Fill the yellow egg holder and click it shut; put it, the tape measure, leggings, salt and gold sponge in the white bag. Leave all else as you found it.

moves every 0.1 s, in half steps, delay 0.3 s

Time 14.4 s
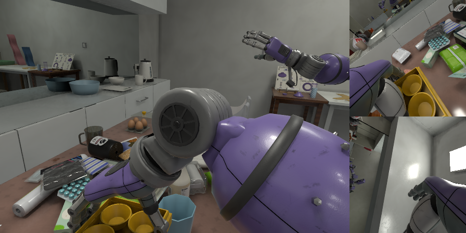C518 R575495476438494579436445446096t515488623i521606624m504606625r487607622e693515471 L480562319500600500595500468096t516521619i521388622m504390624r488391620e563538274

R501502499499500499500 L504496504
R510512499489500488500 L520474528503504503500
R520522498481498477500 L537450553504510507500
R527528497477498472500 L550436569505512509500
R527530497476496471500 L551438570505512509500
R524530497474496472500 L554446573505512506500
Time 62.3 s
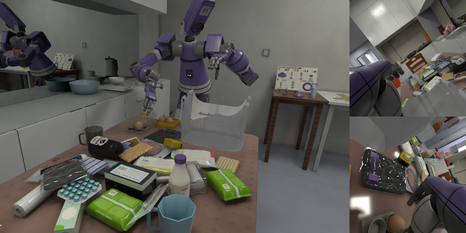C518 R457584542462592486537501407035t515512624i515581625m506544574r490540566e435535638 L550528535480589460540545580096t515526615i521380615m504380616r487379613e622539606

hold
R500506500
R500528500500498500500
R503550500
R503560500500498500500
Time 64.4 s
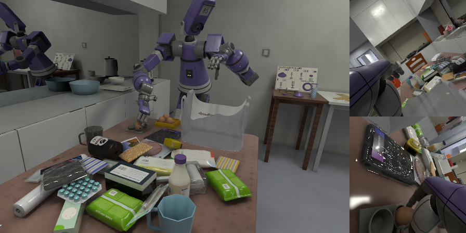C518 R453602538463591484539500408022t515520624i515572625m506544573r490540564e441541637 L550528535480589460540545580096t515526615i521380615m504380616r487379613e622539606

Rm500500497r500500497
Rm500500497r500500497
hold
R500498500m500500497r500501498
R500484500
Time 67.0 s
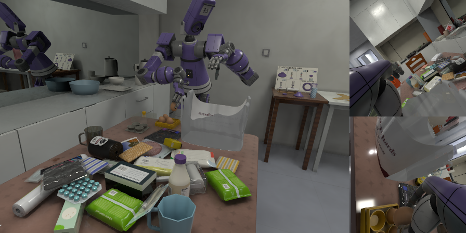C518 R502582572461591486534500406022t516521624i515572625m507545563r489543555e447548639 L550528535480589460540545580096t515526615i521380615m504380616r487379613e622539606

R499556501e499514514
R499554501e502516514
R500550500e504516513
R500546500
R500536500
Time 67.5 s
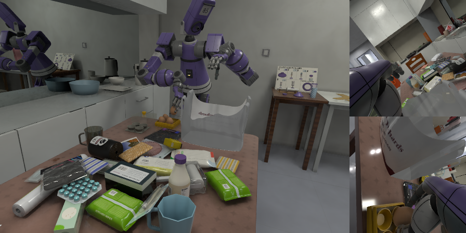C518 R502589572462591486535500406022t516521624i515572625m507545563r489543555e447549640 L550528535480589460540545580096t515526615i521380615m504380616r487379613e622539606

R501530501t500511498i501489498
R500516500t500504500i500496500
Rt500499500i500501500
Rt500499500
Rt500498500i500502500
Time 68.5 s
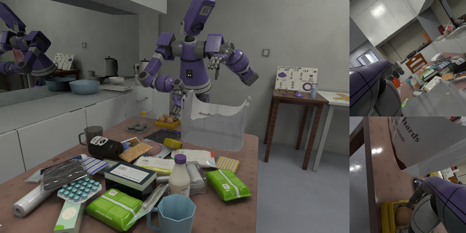C518 R502601572462591486535500406026t515519624i515575625m507545563r489543555e449553643 L550528535480589460540545580096t515526615i521380615m504380616r487379613e622539606

Rt500496500m500500505r501499505
Rm500500504r500499504
Rm500500502r500499503
Rt500501500
hold
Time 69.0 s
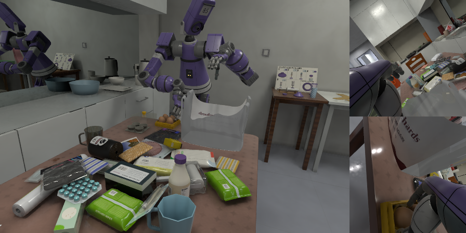C518 R502601572462591486535500406032t515514624i515579625m507543572r490541563e449553643 L550528535480589460540545580096t515526615i521380615m504380616r487379613e622539606

hold
Rt500501500 Lt500499501i501502502m500500501r500502500
Lt500495503i502506505m500504503r500524505
Lt500490506i502512508m501509506r500562494
Rt500501500 Lt501489506i502513507m502512507r502572466
Lt502491504i501508504m502510505r503549450
Rt500502500 Lt500495503
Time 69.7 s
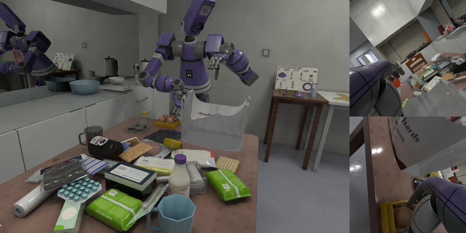C518 R502601572462591486535500406032t515514624i515579625m506543574r490540566e449553643 L550528535480589460540545580096t515523617i522384619m504382619r487397617e622539606

Lt499498501m500502501
Lr500500495
R500496500 Lt499495501i500507501m500504500
R499478499 Lt500491501i500513501m500510500
R499454499 Lt500489501i500515501m500513500
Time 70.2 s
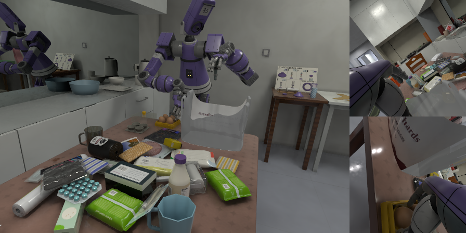C518 R502601572462591486535500406032t515514624i515579625m506543574r490540566e449553643 L550528535480589460540545580096t516513623i524394624m506394625r490460568e622539606

R499424499t500499500 Lt500487500i500513500m500513500
R491406502501500499500e480464478 Lt500488500i500505500m500512500
R467406511502496496500 Lt500495500i500504500m500505500
R441420522505492493500 L493500504t500498500i500501500m500501500
R418440529507490490500 L458504519503502497500t500495500i500504500m500501500
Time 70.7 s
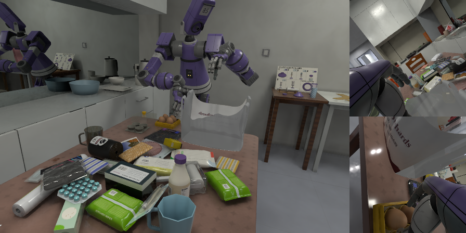C518 R502592572462591485535500406030t515515624i515579625m506543574r490540566e447551642 L550528535480589460540545580075t515499624i524412625m506408625r490460566e622539606

R407450531509488489500 L423506538506502495500t500498500i500501500m500502500
R402458533509488489500 L405508547509502495500t500497500i500502500
R401456534509486489500e418444576 L400508548509504495500t499500500i500499500
R404456534508488488500e426440579 L403508548509504495500t499500500m500501500
R404456534508488488500e437438582 L403508548509504495500t500501500
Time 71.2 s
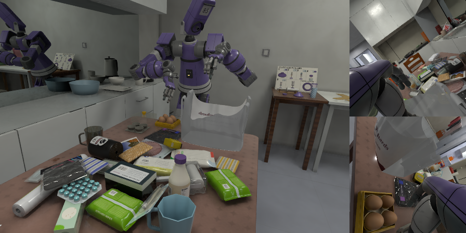C518 R484571579470594487543501410031t515515624i515579625m506543574r490540566e426538652 L539529540481591463542542581060t515491624i524416625m506414625r490460566e613541599

R402458533509488489500 L402512550510504493500
R404458531509488489500 L405516547510504493500
R401456534508488488500 L403524548510504493500
R404458534508488488500 L408530544509504495500
R405458533508486488500 L410538544509506495500
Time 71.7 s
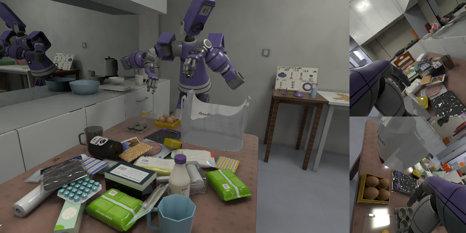C518 R462561586480597490552503415031t515515624i515579625m506543574r490540566e412526669 L516531552484594470546534582060t515491624i524415625m506415625r490460566e593543590

R402456533508486488500 L412548543512506495500
R405458533509488489500 L416554539510504493500
R405460533507488490500 L421560538510504493500
R404458534507486490500 L422568539510504493500e453506511
R407458534509486489500 L429572535512504495500e471486495
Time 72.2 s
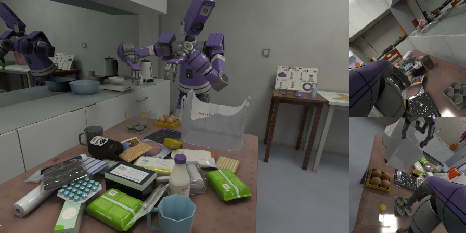C518 R436550595491599495562502422031t515515624i515579625m506543574r490540566e407514685 L492540564488597479551524583061t515491624i524415625m506416625r490460566e569546589

R405456533509488489500 L431578531512504495500e472486496
R410460529507488490500 L435582530512506495500e464502511
R441478519506492495500 L434584531512506495500e458516525
R480494508 L436582531510504496500e453518532
L435582533510504496500e450514535
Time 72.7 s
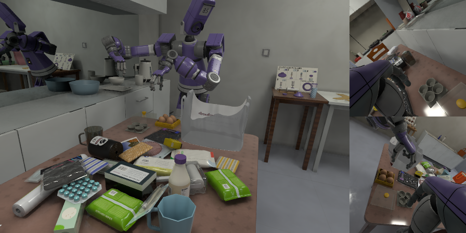C518 R409538605502600502572499430031t515515624i515579625m506543574r490540566e406509686 L471561574495599490555511583061t515491624i524415625m506416625r490460566e555546592

L441576530509504495500
L460550518506504497500
L486520505503502500500
hold
hold
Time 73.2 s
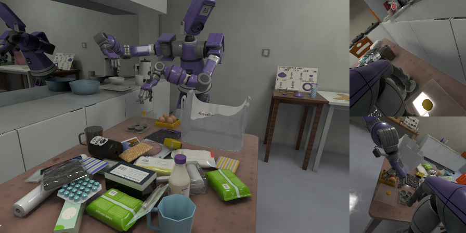C518 R404536607504600503573500432031t515515624i515579625m506543574r490540566e406509685 L455581583501600499559500581061t515491624i524415625m506416625r490460566e543549600

hold
hold
L499514499t500494500i500506500m500505500
R500500500 L499528499500502500500m500507500
L499534499500504500500i500502500m500502500
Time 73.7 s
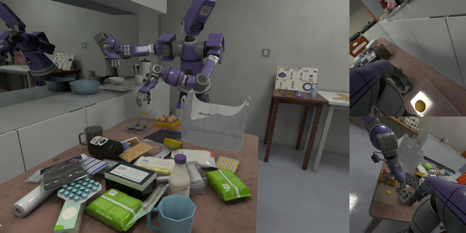C518 R404536607504600504573500432031t515515624i515579625m506543574r490540566e406509684 L454582583500600500559500581061t515491624i524415625m506416625r490460566e543549600

L500534497500504500500t500499500i500502500m500501500
L500530497t500496500i500505500m500505500
L500528500i500505500m500505500
L500524500t500496500m500504500
L500522500t500495500i500502500
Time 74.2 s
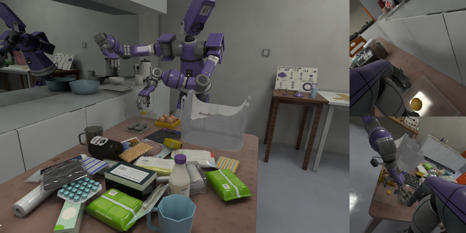C518 R404536607504600504573500432031t515515624i515579625m506543574r490540566e406509684 L454588582500600500561500579051t515486624i524420625m506420625r490460566e544551601

L500522500t500499500i500501500
L500520500t500497500i500502500m500502500
L500514500t500501500i501500500m501500500
Li500499500m500499500
Li500499500m500499500
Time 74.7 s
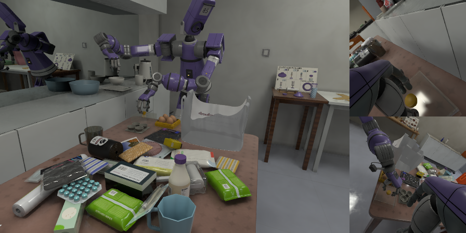C518 R404536607504600504573500432031t515515624i515579625m506543574r490540566e406509684 L454595582500600500561500579039t515480624i524426625m506426625r490460566e545553603

Lt500497500i500503500m500503500
Lt500491500i500509500m500509500
Lt500488500i500512500m500512500
Lt500498500i500501500m500501500
Lt500493498i499503499m500503499r500500499
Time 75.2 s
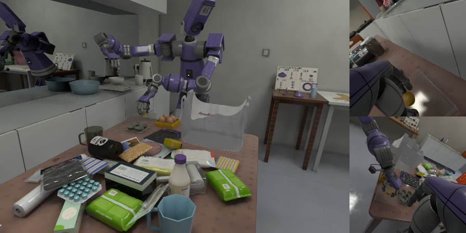C518 R404536607504600504573500432031t515515624i515579625m506543574r490540566e406509684 L454596582500600500561500579033t515477624i524430625m506429625r490460566e545554603

Lt501490497i499504498m500504498r500500497
Lt501489498i499506499m500506499
Lt501491498m500505498r500500497
Lr500500497
Lt501490497i500505499m499506498
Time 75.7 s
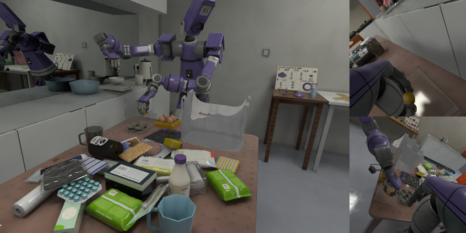C518 R404536607504600504573500432031t515515624i515579625m506543574r490540566e406509684 L454596582500600500561500579020t515470624i523435625m507435625r490460563e545554603

Lr500499497
Li499506498e502494493
Lt501489497r500499497e502482479
Le501470469
Lr500499498e500462465
Lm500506498e499460466
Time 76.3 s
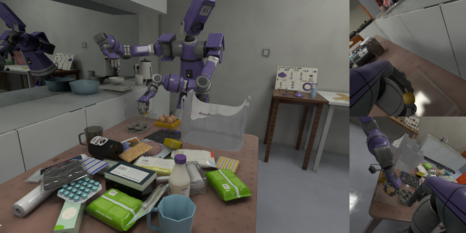C518 R404536607504600504573500432031t515515624i515579625m506543574r490540566e406509684 L454596582500600500561500579019t515470624i524436625m506435625r490459559e545552601

Lt501488497r500499499
Lr500499499
hold
hold
L499472501
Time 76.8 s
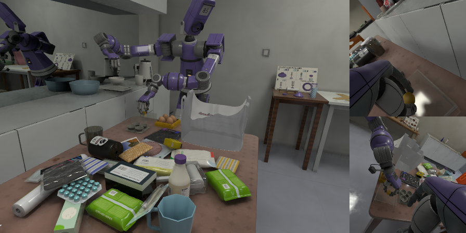C518 R404536607504600504573500432031t515515624i515579625m506543574r490540566e406509684 L454596582500600500561500579019t515470624i523436625m506435625r490457556e545545595

L499442501e497474481
L501412499500498500500
L507402496500492500500
L517426492500480500500t500487496
L527458491501468499500
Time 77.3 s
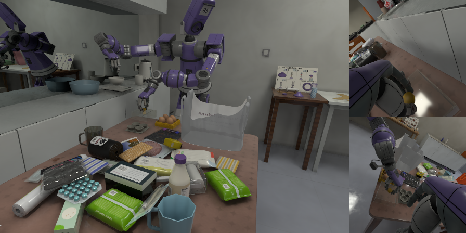C518 R404536607504600504573500432031t515515624i515579625m506543574r490540566e406509684 L454586582500600500560500580019t515470624i523436625m506435625r490457556e544541592

L533482489501460499500
L533494489500458500500e497502503
L533500489499460499500
L532500487499460499500
L533502489501460499500
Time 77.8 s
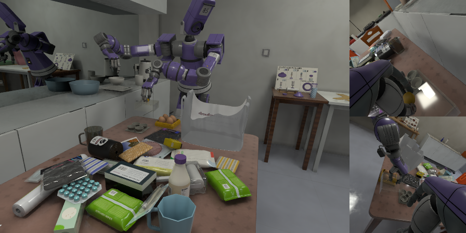C518 R404536607504600504573500432031t515515624i515579625m506543574r490540566e406509684 L460575580500600500540500592019t515469624i523436625m506435625r490457556e544539591

L533502489500460500500
L533500489499460499500
L532500490499460499500
L532502490501460499500e497490494
L533502489501460499500e501452466
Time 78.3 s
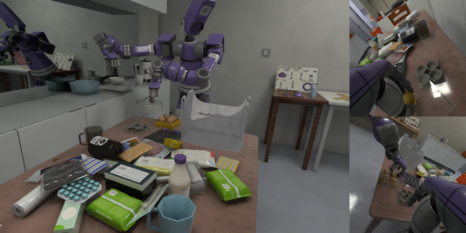C518 R404536607504600504573500432031t515515624i515579625m506543574r490540566e406509684 L468575577499600500504500600019t515469624i523436625m506435625r490457556e544541593

L533498486500460500500e502424452
L535498487500460500500e500426459
L535498487501460499500e498436472
L535500487501460499500e498446480
L533498489501460499500e498452483
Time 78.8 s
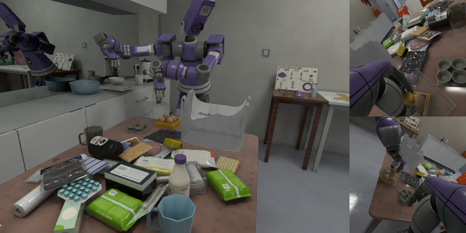C518 R404536607504600504573500432031t515515624i515579625m506543574r490540566e406509684 L478575574499600500465500594019t515469624i523436625m506435625r490457556e544530586

L533500489501460499500e499462487
L533500489500460500500e502468490
L533502489500460500500e503474492
L533510489501462499500e505486493
L530514489501466499500e504496496
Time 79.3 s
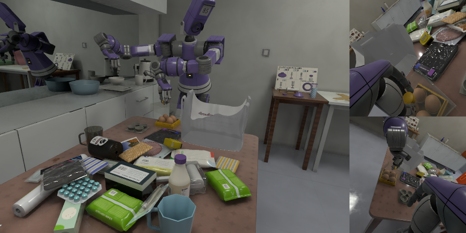C518 R404536607504600504573500432031t515515624i515579625m506543574r490540566e406509684 L487575571500600500434500575019t515469624i523436625m506435625r490457556e544519582

L519510494500478500500e504498499
hold
hold
L500500500
L499504499
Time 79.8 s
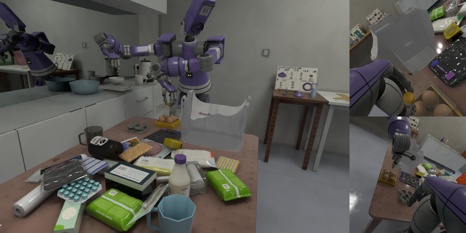C518 R404536607504600504573500432031t515515624i515579625m506543574r490540566e406509684 L493578569500600500418500557019t515469624i523436625m506435625r490457556e545517581

L497524497500502500500e493496501
L495546494e488502505
L496552496500502500500e488514508
L499546499
L500536500
L500524500
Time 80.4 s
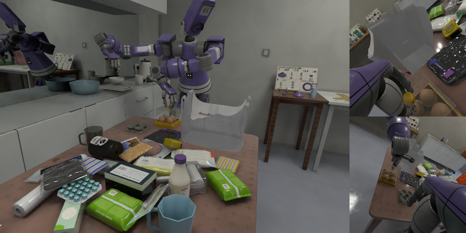C518 R404536607504600504573500432031t515515624i515579625m506543574r490540566e406509684 L492583568500600500418500558019t515469624i523436625m506435625r490457556e543517582

L500512500
hold
hold
L500508500
L500514500
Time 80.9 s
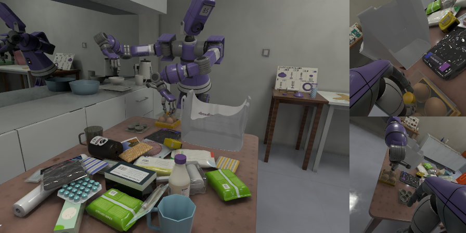C518 R404536607504600504573500432031t515515624i515579625m506543574r490540566e406509684 L492591568500600500419500558019t515469624i523436625m506435625r490457556e542521583

L500520500
L501526499
hold
L501524499
hold
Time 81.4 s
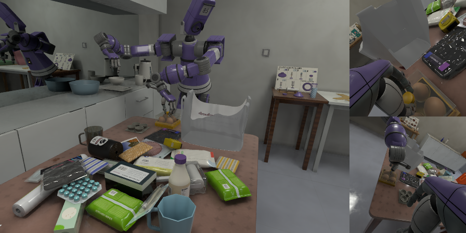C518 R404536607504600504573500432031t515515624i515579625m506543574r490540566e406509684 L492592568500600500419500558019t514469623i523436625m506435625r490457556e542522584

hold
L501514499
L501502499
L500492500
L500480500
L500464500
L500452500e505470490
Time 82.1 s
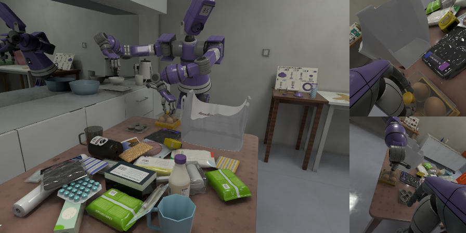C518 R404536607504600504573500432031t515515624i515579625m506543574r490540566e406509684 L492592568500600500419500558019t514470624i523436625m506435625r490457556e542522583

L500448500e503464489
L501448499e502460490
L500466500e500472494
L500484500
hold
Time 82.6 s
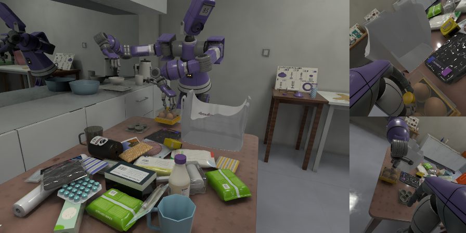C518 R404536607504600504573500432031t515515624i515579625m506543574r490540566e406509684 L492582568500600500419500558019t514469624i523436625m506435625r490457556e543515581

hold
hold
hold
hold
hold
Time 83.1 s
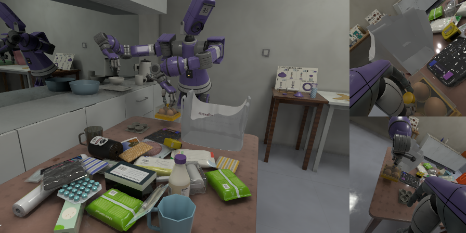C518 R404536607504600504573500432031t515515624i515579625m506543574r490540566e406509684 L492579568500600500419500558019t514469624i523436625m506435625r490457556e543513581

hold
L500486500500516500500
L500472500500532500500
L501464499500538500500
L501466501500538500500
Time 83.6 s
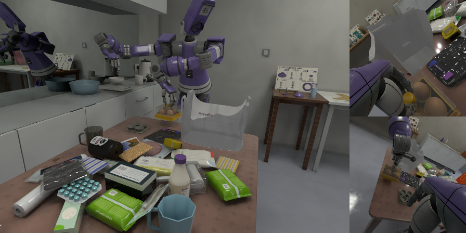C518 R404536607504600504573500432031t515515624i515579625m506543574r490540566e406509684 L492579568500600500419500559019t514469624i523436625m506435625r490457556e544513581

L500466500500538500500
L500466500500538500500
L500464500500538500500t502488497i499507499m500508497e526464490
L500464500500538500500e529462490
L500462500500538500500e530466491
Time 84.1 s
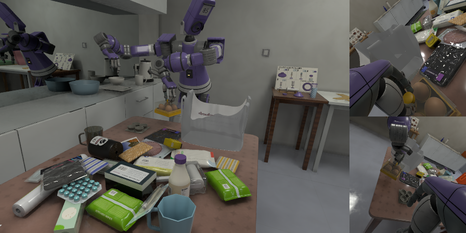C518 R404536607504600504573500432031t515515624i515579625m506543574r490540566e406509684 L492570568500600500444500583019t514469624i523436625m506435625r490457556e550505577

L500464500500538500500e533470491
L500460500501538501500e534468493
L501460499500536500500e536470494
L501456499500536500500e537468496
L501454499500538500500e538466497
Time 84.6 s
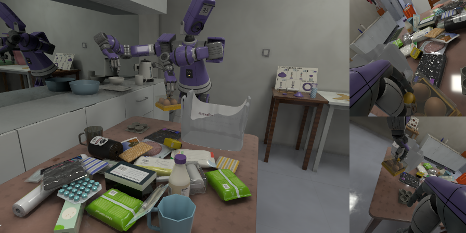C518 R404536607504600504573500432031t515515624i515579625m506543574r490540566e406509684 L492561568500600500475500597019t515470624i523436626m506436625r490457556e558497575

L503452500500538500500
L503448497500538500500
L503448497501536501500t500487496m500506497
L503446497501538501500
L503444497500538500500
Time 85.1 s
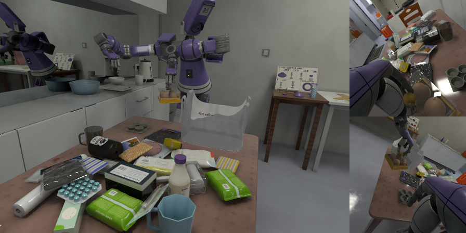C518 R404536607504600504573500432031t515515624i515579625m506543574r490540566e406509684 L492550568500600500510500600019t515470624i523436626m506436625r490457556e569489575

L504446499500538500500
L503448497500536500500e539474507
L504448496500538500500
L507450493500538500500
L512454492501538501500
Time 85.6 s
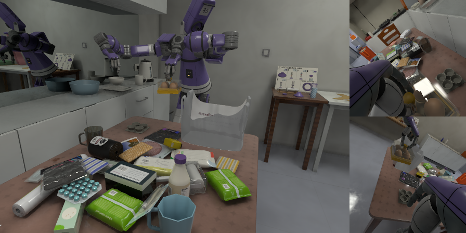C518 R404536607504600504573500432031t515515624i515579625m506543574r490540566e406509684 L493536567500600500543500590019t515470624i523436626m506435625r490457556e580483576

L515460489501538501500
L518466487500538500500
L522470483500538500500
L526474481500538500500
L532480479500538500500e541504509
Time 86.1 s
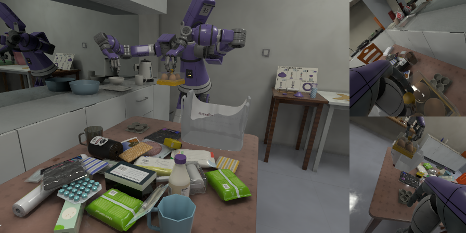C518 R404536607504600504573500432031t515515624i515579625m506543574r490540566e406509684 L496525565500600500571500570019t515470624i523436626m506435625r490457556e590482578

L535486476500536500500
L538488470500538500500
L538492470500538500500
L540492469500538500500
L539494472500536500500
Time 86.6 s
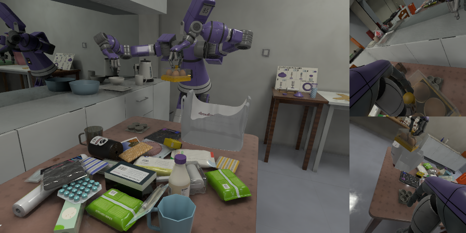C518 R404536607504600504573500432031t515515624i515579625m506543574r490540566e406509684 L504520559500600500590500543019t515470624i523436626m506435625r490457556e600485580

L523494484500524500500
hold
L500498500
hold
hold
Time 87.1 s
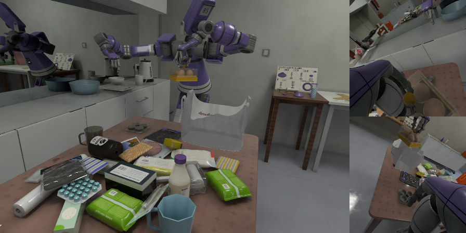C518 R404536607504600504573500432031t515515624i515579625m506543574r490540566e406509684 L512519553499600500599500517019t514470624i523436626m506435625r490457556e603488581

hold
hold
hold
hold
B500502499
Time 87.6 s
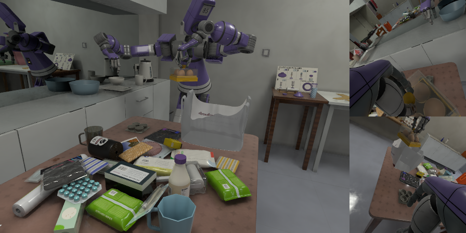C518 R404536607504600504573500432031t515515624i515579625m506543574r490540566e406509684 L512519553500600500599500516019t514470624i523436626m506435625r490457556e603488581

B499503498
B499505497
B499507496
B498509494
B498511493
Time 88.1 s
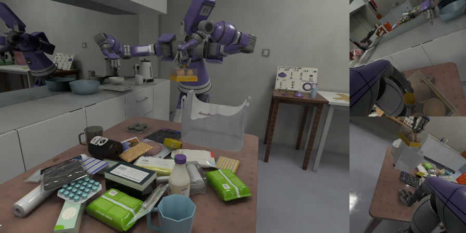C518 R405536607504600504573500432031t515515624i515579625m506543574r490540566e407509685 L512519553500600500599500516019t514470624i523436626m506435625r490457556e604488580

B497512492
B497514491
B497516489
B497518488
B496519487
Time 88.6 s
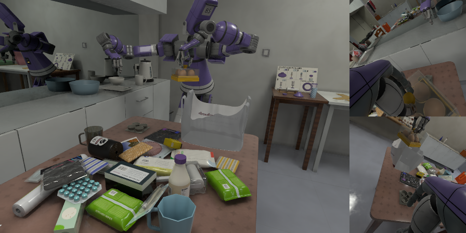C518 R408536609504600504571500430031t515515624i515579625m506543574r490540566e413509687 L515519552500600500599500513019t514470624i523436626m506435625r490457556e607488577

B496520487
B496522486
B496524485
B495526483
B495528482
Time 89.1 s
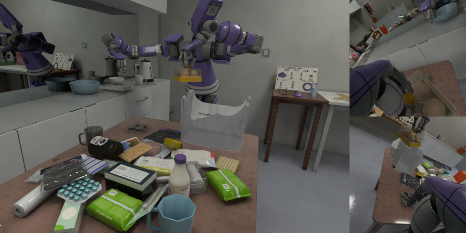C518 R415536613504600503568500427031t515515624i515579625m506543574r490540566e423509691 L519519552500600500600500509019t514470624i523436626m506435625r490457556e612488572

B494529481
B494529481
B494531479
B494533479
B494534478
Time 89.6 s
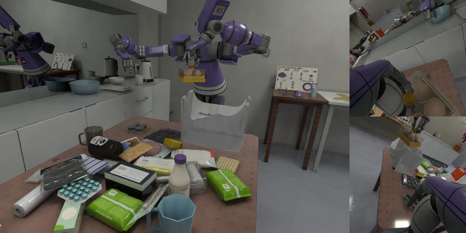C518 R425536618504600503563500423031t515515624i515579625m506543574r490540566e438509695 L524519550500600500600500502019t514470624i523436626m506435625r490457556e619488564

B494535477
B494536476
Li500507497m500506498 B493537476
B493538476
B493539475
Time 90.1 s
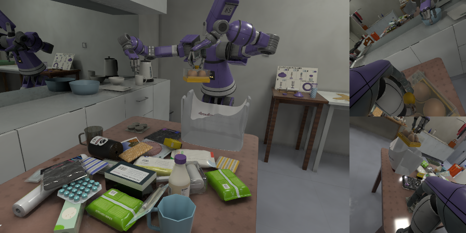C518 R436536622504600503557500418031t515515624i515579625m506543574r490540566e453509698 L530519547500600500600500495019t514470624i523436626m506435625r490457556e625488555

B493539474
B492540474
B492541473
B493541473
B493542472
